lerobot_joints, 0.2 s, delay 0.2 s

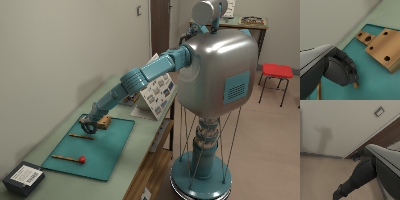R joints 48 18 -23 116 20 -112 30, 515 -181 242, 0 0 -100, 100 0 0, 96, tips 15 -12 123, 21 106 124, 4 106 125. L joints 84 114 -124 90 59 -11 46, 206 699 42, 0 0 -100, -77 -63 0, 17, tips 15 -29 124, 23 -60 125, 6 -63 125. Torso joints 346. Base. Camera -795 865 898, 72 -40 -57, -50 -86 -3
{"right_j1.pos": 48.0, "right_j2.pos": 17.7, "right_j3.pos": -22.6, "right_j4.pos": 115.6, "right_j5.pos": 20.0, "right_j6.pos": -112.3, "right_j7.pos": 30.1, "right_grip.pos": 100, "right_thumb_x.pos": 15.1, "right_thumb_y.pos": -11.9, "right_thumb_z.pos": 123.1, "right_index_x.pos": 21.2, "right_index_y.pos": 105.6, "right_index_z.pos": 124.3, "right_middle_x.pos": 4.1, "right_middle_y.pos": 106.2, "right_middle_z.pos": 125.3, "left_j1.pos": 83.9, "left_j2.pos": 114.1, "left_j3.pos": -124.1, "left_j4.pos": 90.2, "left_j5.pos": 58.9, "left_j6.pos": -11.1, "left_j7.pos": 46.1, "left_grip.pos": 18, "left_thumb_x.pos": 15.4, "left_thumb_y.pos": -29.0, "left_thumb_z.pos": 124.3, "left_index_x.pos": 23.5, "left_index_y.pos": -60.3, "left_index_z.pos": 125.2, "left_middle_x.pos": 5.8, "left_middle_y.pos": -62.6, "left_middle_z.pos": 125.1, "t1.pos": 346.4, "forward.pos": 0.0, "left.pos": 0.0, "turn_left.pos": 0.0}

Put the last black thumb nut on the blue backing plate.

{"right_j1.pos": 48.0, "right_j2.pos": 17.7, "right_j3.pos": -22.6, "right_j4.pos": 115.5, "right_j5.pos": 20.0, "right_j6.pos": -112.2, "right_j7.pos": 30.0, "right_grip.pos": 100, "right_thumb_x.pos": 15.0, "right_thumb_y.pos": -11.9, "right_thumb_z.pos": 123.1, "right_index_x.pos": 21.2, "right_index_y.pos": 105.6, "right_index_z.pos": 124.3, "right_middle_x.pos": 4.0, "right_middle_y.pos": 106.1, "right_middle_z.pos": 125.3, "left_j1.pos": 82.6, "left_j2.pos": 114.9, "left_j3.pos": -121.3, "left_j4.pos": 93.1, "left_j5.pos": 58.7, "left_j6.pos": -12.8, "left_j7.pos": 45.3, "left_grip.pos": 3, "left_thumb_x.pos": 17.0, "left_thumb_y.pos": -45.0, "left_thumb_z.pos": 119.6, "left_index_x.pos": 22.1, "left_index_y.pos": -52.6, "left_index_z.pos": 122.5, "left_middle_x.pos": 6.2, "left_middle_y.pos": -55.6, "left_middle_z.pos": 122.4, "t1.pos": 346.4, "forward.pos": 0.0, "left.pos": 0.0, "turn_left.pos": 0.0}
